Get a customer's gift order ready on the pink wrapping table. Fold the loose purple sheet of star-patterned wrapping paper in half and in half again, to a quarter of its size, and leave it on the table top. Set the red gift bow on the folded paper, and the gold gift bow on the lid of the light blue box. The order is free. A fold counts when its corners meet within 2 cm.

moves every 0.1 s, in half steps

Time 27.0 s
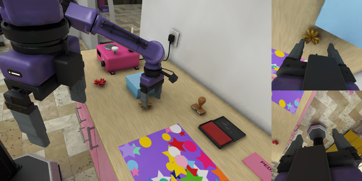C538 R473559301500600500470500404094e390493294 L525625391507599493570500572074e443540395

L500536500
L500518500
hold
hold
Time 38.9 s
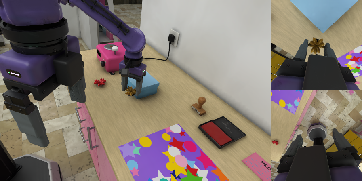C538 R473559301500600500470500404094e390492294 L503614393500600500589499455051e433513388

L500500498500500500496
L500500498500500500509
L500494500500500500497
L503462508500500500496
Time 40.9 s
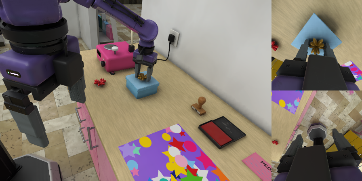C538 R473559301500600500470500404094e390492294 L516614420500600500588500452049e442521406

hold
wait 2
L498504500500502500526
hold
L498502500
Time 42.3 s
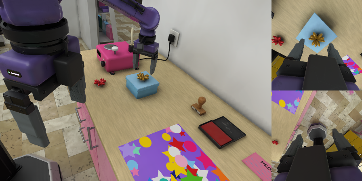C538 R473559301500600500470500404094e390492294 L516601420500600500587500451075e439514405

L498458500
hold
hold
hold
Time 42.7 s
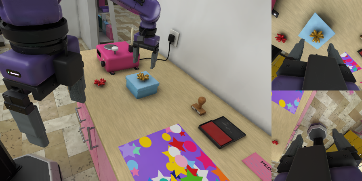C538 R473559301500600500470500404094e390492294 L515596420500600500587500451075e438511406

hold
L505504467503514494506
L511508434504528487500
L515512405505540481500
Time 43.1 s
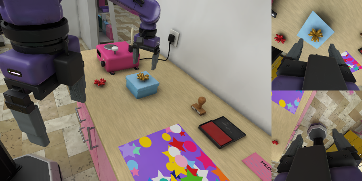C538 R473559301500600500470500404094e390492294 L516596417502600501584498446081e438511403

L516512395505544481500
L517512391505546479500
L515512393505546481500
L517510393505546479500
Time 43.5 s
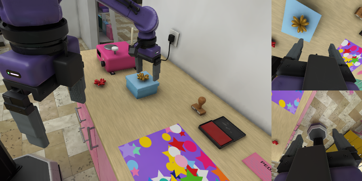C538 R473559301500600500470500404094e390492294 L519598400514599502568492427081e435510395

L516510395505544481500e480510446
L517510391505544479500e481512448
L515510391505544479500
L517510391505546479500e490512469
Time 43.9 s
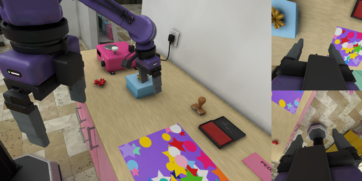C538 R473559301500600500471500404094e390492294 L522600382525597500547488412081e432512387

L515510391505546481500e491512477
L515510393505546481500e498514486
L515510391505546479500e500518484
L515510391505544479500e502524484
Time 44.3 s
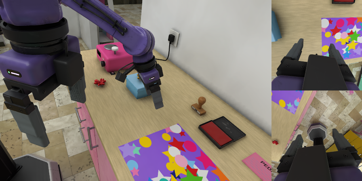C538 R473559301500600500470500404094e390492294 L524602365534594496522488403081e431514383

L517510389505544479500e504530485
L517510389505544479500
L515514391503546479500
L514524395503546479500
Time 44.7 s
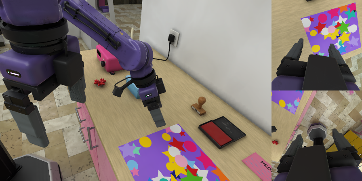C538 R473559301500600500470500404094e390492294 L527603347543590489496490401081e432520380

L513538403503546479500
L509560422505544479500
L508580444505544479500
L505596467505544479500
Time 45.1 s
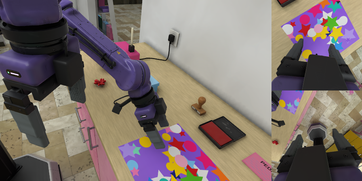C538 R473559301500600500470500404094e390492294 L529611333549585480470495405081e433530378

L504598485505542481500
L501572496504532485500
L500540502
L500514502
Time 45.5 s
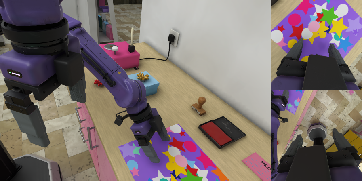C538 R473559301500600500470500404094e390492294 L530624331551581472452501412081e436539381

hold
hold
hold
L500502500
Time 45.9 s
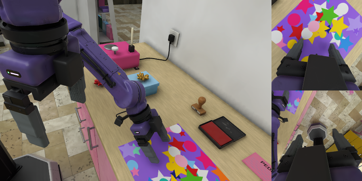C538 R473559301500600500470500404094e390492294 L530625332552581472451501413081e436539381

L500506500
L498512500
L498514500
L498516500
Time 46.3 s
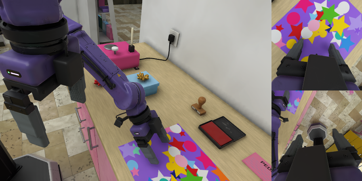C538 R473559301500600500470500404094e390492294 L529626332552581472451501413081e436541381

L500516500
L500516500
L500514500
L500516500
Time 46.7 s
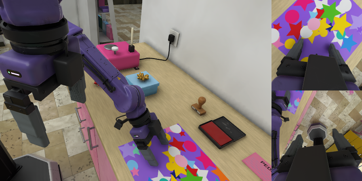C538 R473559301500600500470500404094e390492294 L529629331552581472451501413081e436543381

L500514500
L500500500
hold
hold
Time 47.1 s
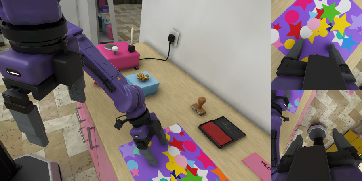C538 R473559301500600500470500404094e390492294 L529629331552581472451500413081e436544381

hold
hold
hold
L500502500500500500500
L496504503
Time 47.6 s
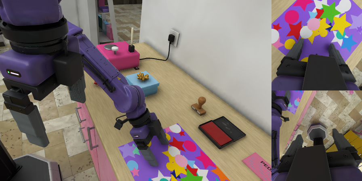C538 R473559301500600500470500404094e390492294 L529629331552581472451501413081e436543381

L478504515
L454504533
L434502546
L422502551
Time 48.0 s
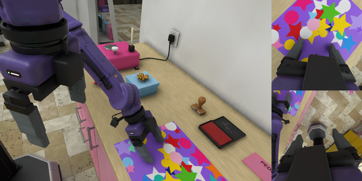C538 R473559301500600500470500404094e390492294 L524629335552581472452500412081e436534382

L418502552
L420502549
L420502549
L422502549
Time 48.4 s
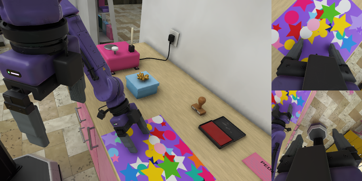C538 R473559301500600500471500404094e390492294 L512629343552581472452500412081e435521385

L420502549
L422502551
L422502549
L426502549
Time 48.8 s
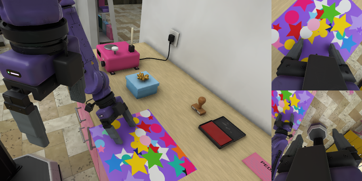C538 R473559301500600500470500404094e390492294 L499629351552581472452500412081e434513389

L446502534
L469498521
L489482508
L498466502
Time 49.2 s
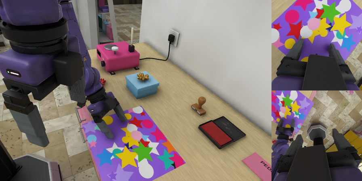C538 R473559301500600500470500404094e390492294 L493628355552581472451500413081e433509392

L500466500
hold
hold
hold
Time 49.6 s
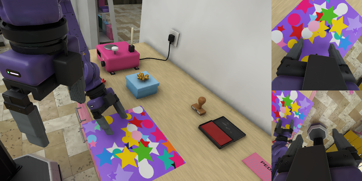C538 R473559301500600500470500404094e390492294 L492624355552581472452501413081e431505392

hold
R499518510509506491460 L500474500499488508514
R499536518518514481460 L498446502500476516500
R498552527524518472460 L499422504501464522500
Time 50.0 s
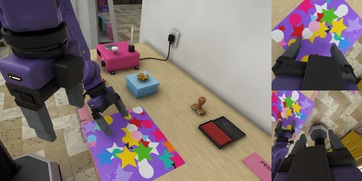C538 R473561302503600503468504405056e388491294 L493621355550583474456499410094e429503391

R496556527528522468489 L495416509502462526500
R498556527528522468500 L499418518500460526500
R498556529530522468500 L500424530500462526500
R502556530530520468500 L507434550500462526500
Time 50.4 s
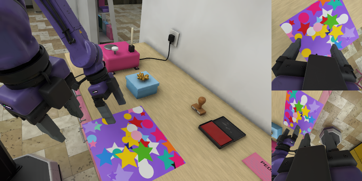C538 R472571306522596517460525412045e383487289 L492608358542589484476494403094e418495385

R500554530530520468500 L509446563500462526500
R500552528528522468500 L510458573502462526500
R498552529528522468500 L509468580502462526500
R500554528528522468500 L510476583502462526500
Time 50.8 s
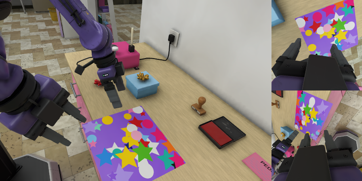C538 R472579311541587528456546423045e381487282 L493600368532595492498492400094e416492386

R500554526528522468500 L510480587500460526500
R500552526530522468500 L510484587500462526500
R499552524530522468500 L510484587500462526500
R497550525530522468500 L510484585502462526500
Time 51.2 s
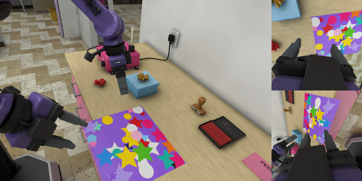C538 R472588316558573535458565437045e382493271 L495597382519598497521493402094e419492391

R497550523528522470500 L510482585502462526500
R497550523528522470500 L510482583502462526500
R499550522528522468500 L509484581502464526500
R499550522530522468500 L506488560500474518500
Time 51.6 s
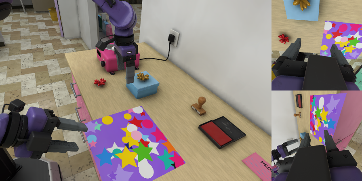C538 R472596319574556538463580452045e385509257 L496594396505600500541498409094e423494396

R497550521530522468500
R495550519530522468500 L502498512501494504500
R494548517530522468500
R494548517530522468500
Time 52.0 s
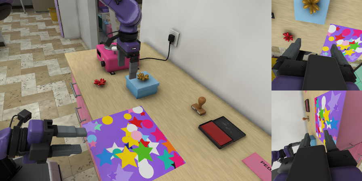C538 R471604323586536535473592470045e388532249 L497593400500600500548500412094e425495398

R496550517530522468500 L500500500
R496552517528522468500
R496552515528522468500
R495556511526520468500
